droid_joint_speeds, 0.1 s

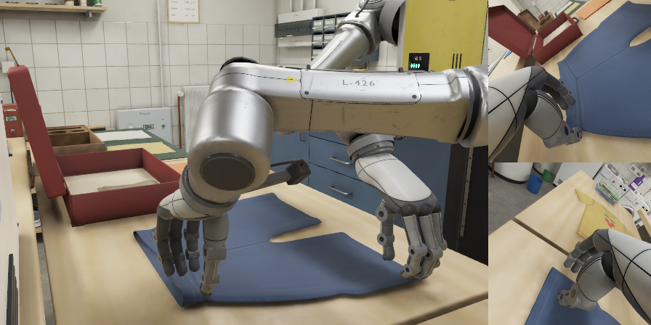R joints 59 -1 -70 91 54 -62 3, 445 297 34, 0 0 -100, -4 100 0, 41, tips 14 22 134, 25 79 135, 6 79 135, -11 80 131. L joints 54 44 -45 69 101 -69 -59, 726 232 37, 0 -9 -100, -16 98 -9, 41, tips 14 -22 134, 25 -79 135, 6 -80 135, -11 -80 131. Torso joints 712. Base. Camera 867 747 311, -36 -90 -23, -93 37 -1

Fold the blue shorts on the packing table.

[-0.06, 0.00, -0.05, -0.04, -0.03, 0.06, -0.03, 0.61, 0.000, 0.000, 0.000, 0.000, 0.000, 0.000, 0.000, 0.000, 0.000, 0.000, 0.000, 0.000, -0.01, -0.02, 0.00, -0.03, -0.01, 0.01, -0.02, 0.61, 0.000, 0.000, 0.000, 0.000, 0.000, 0.000, 0.000, 0.000, 0.000, 0.000, 0.000, 0.000, 0.000, 0.000, 0.000, 0.00]
